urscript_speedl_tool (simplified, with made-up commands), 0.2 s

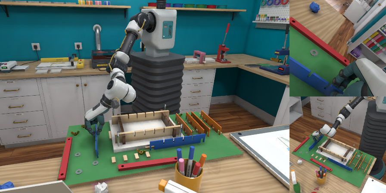R -209 474 698, 1 100 0, -97 1 -24, 0, tips 15 39 124, 24 53 125, 5 53 125, -10 40 61, -21 40 55. Base. Camera 522, 1 39 92, 100 -2 0

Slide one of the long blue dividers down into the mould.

speedl(in_tool([0.000, 0.000, 0.000, 0.00, 0.00, 0.00]), a=5)
rq_move(255)
set_thumb([0.000, 0.000, 0.000])
set_index([0.000, 0.000, 0.000])
set_middle([0.000, 0.000, 0.000])
set_ring([0.000, 0.000, -0.006])
set_little([-0.003, -0.001, -0.007])
set_base([0.000, 0.000, 0.00])
